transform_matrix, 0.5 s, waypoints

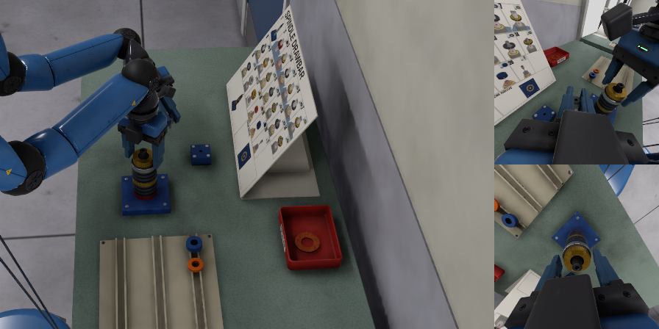R 451 160 999, 0 0 -100, -85 52 0, 61. L 517 259 1020, 43 -83 -34, -89 -46 0, 14. Base. Camera 451 -1014 2175, 14 69 -71, 99 -13 6
right matrix: -0.524 -0.852 -0.003 0.451 -0.852 0.524 -0.002 0.160 0.003 0.002 -1.000 0.999; gripper: 0.061
left matrix: 0.156 -0.887 0.434 0.517 -0.301 -0.461 -0.835 0.259 0.941 0.000 -0.339 1.020; gripper: 0.014
base: 0.000 0.000 0.000

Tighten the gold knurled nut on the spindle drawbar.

right matrix: -0.432 -0.902 -0.004 0.451 -0.902 0.432 -0.004 0.160 0.005 0.002 -1.000 0.999; gripper: 0.059
left gripper: 0.000
